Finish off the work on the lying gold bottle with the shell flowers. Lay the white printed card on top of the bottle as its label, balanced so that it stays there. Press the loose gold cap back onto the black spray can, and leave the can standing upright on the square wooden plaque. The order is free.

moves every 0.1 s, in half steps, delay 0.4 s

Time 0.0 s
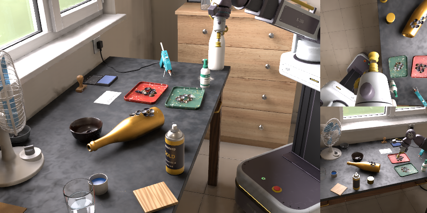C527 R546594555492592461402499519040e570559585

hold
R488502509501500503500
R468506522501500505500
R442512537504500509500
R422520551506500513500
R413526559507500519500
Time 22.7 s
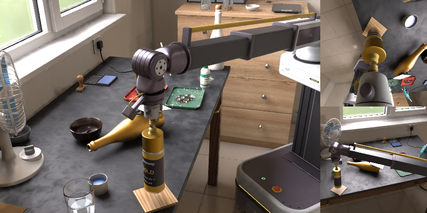C527 R491620455500600500405500531000e508574474

R501502503
R501506505
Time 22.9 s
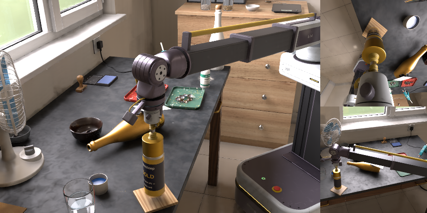C527 R491622455500600500405500531000e508577473

R501508505
R501508505
R500508504
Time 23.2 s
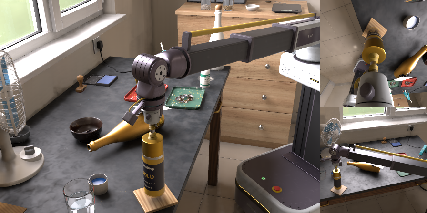C527 R491622455500600500405500531000e508577473

R500508504
R501508503
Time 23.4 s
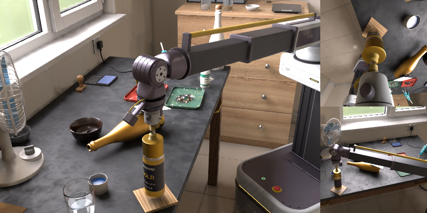C527 R491623456500600500405500531000e508578474

R502508501
R500510500
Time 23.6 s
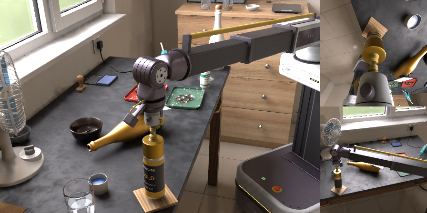C527 R491625456500600500405500531000e508579474

R500510500
R500508500
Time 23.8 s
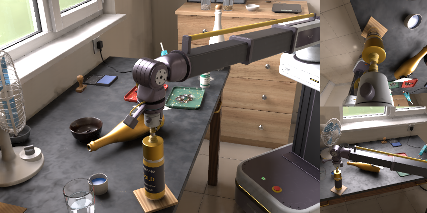C527 R491625456500600500405500531000e508580475

R500498500
hold
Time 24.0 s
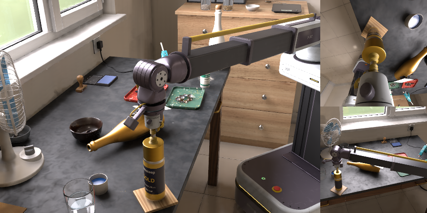C527 R492627457500600500405500531000e508581475

hold
hold
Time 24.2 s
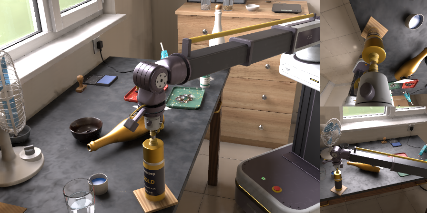C527 R492627457500600500405500531000e508582475

hold
hold
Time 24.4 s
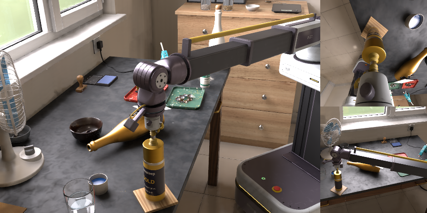C527 R491627456500600500405500531000e508582475

R500500500500500500530
hold
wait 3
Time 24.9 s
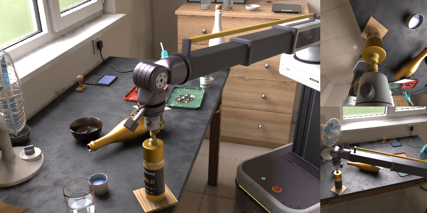C527 R491627457500600500405500531000e508582475

hold
hold
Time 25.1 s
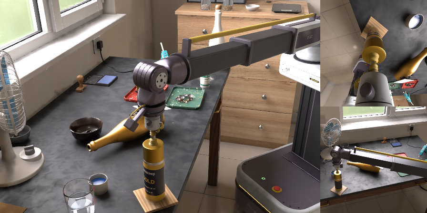C527 R491627457500600500405500531000e508582475

R500500500
R500496500
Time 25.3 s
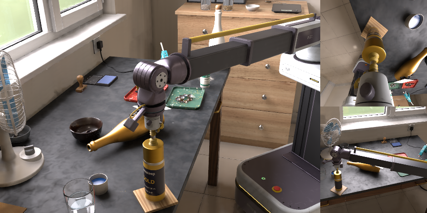C527 R491627457500600500405500531040e508581475

R500480500
R500464500497498501500
R501458503489498510500
R502462504480500518500
R504468505474500524500
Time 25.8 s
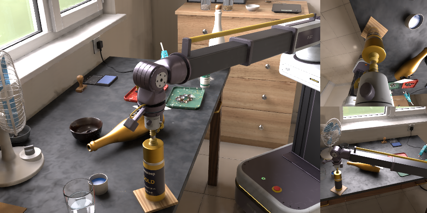C527 R491627457500600500405500531040e508581475

R504470505472500527500
R506474506472500527500
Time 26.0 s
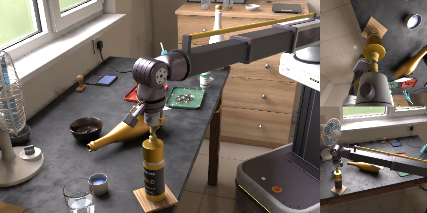C527 R491623456500600500405500530040e508578475

R508476507470500526500
R506480509470500526500
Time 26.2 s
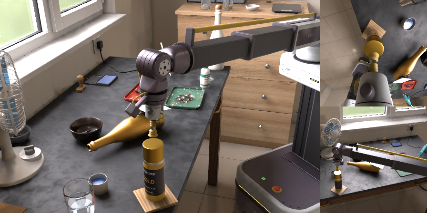C527 R492619457493600493405496530040e512575478

R508480510470500526500
R510480511472500527500
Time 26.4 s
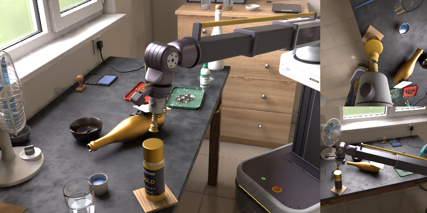C527 R492615457481596480406488531040e519573486

R512480512472500527500
R514482516473500526500
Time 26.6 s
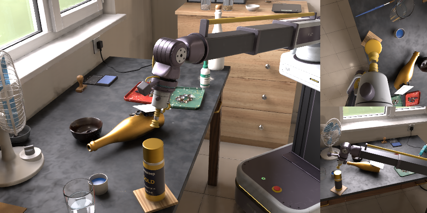C527 R493614458475593473407484532040e522573489

R516482517474500524500
R516486517477500519500
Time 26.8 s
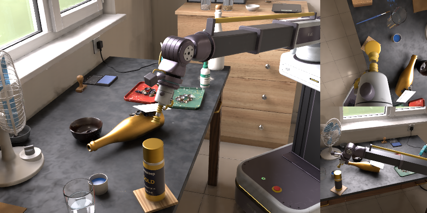C527 R494611459466587463408479534040e527574495

R514490516483500516500
R508494510490500508500
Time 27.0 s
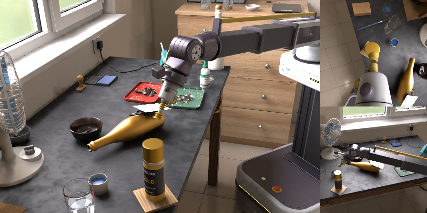C527 R495609460458579455411473536040e532575500

hold
hold
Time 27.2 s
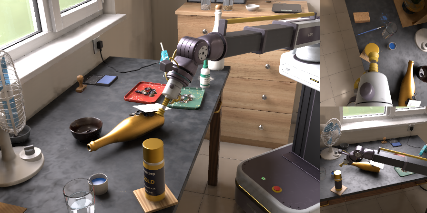C527 R496607462451570448413469539040e537577505

hold
hold
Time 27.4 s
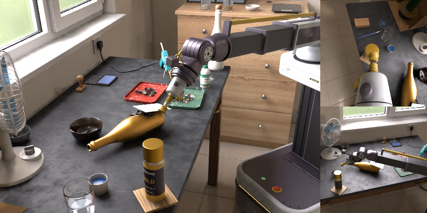C527 R498606463448564443415467541040e540579509

hold
hold
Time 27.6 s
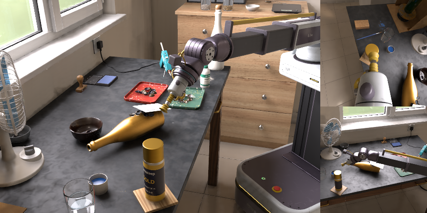C527 R498606464447562442415467542040e541580510

hold
hold
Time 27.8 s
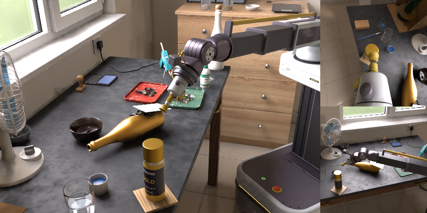C527 R498606464447562442415467542040e541580510

hold
hold
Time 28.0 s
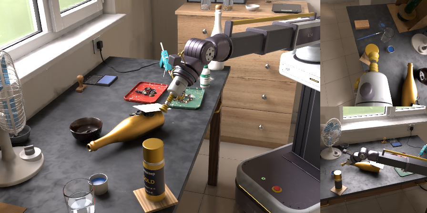C527 R498606464447562442415467542040e541580510

hold
hold
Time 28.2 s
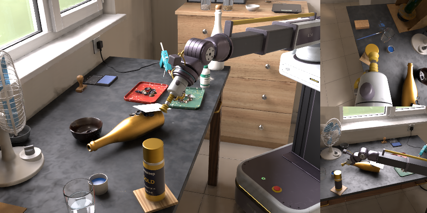C527 R498606464447562442415467542040e541580510

done
